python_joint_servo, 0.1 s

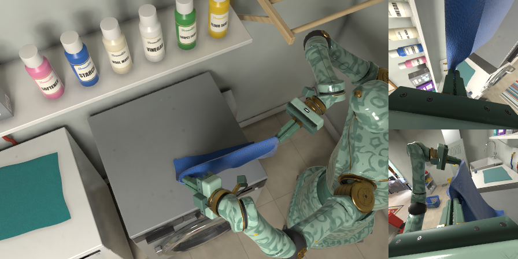R joints 133 0 -64 99 -136 70 45, 410 217 1284, 48 84 -25, 85 -51 -10, 4. L joints 128 55 -49 62 121 -110 92, 616 450 1302, 81 -29 -51, -31 54 -79, 3. Torso joints 197. Camera 458 750 2305, 18 -41 -90, -93 -36 -2
right.servo_j([2.315, 0.005, -1.110, 1.735, -2.381, 1.229, 0.781])
right.gripper.move(0.004)
left.servo_j([2.240, 0.958, -0.861, 1.082, 2.107, -1.928, 1.605])
left.gripper.move(0.003)
torso.move(0.197)

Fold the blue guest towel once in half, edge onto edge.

right.servo_j([2.324, -0.043, -1.072, 1.727, -2.518, 1.186, 0.897])
right.gripper.move(0.000)
left.servo_j([2.292, 0.959, -0.807, 1.024, 2.071, -1.890, 1.539])
left.gripper.move(0.000)
